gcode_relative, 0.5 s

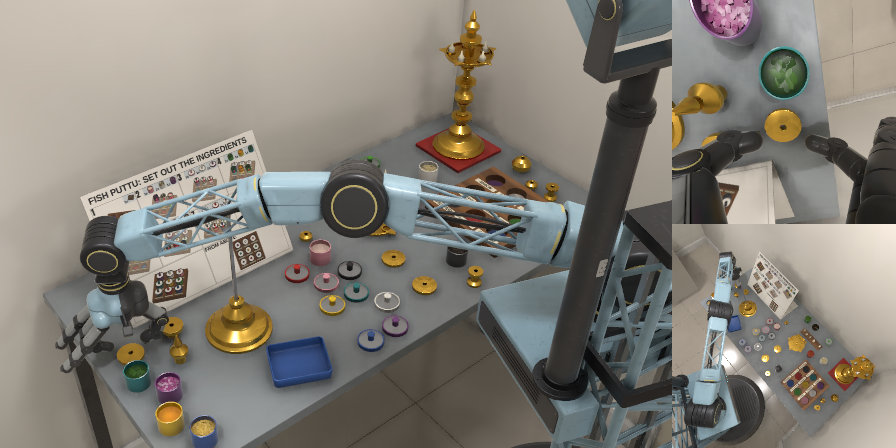R 436 873 39, 7 0 -100, -3 100 0, 52, tips 0 -38 161, 30 122 159, 0 37 163, -30 125 157. Base. Camera -792 842 1284, 74 -25 -63, -32 -95 0

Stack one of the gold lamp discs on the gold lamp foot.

G91 G1 X-1.2 Y-1.0 Z-23.7
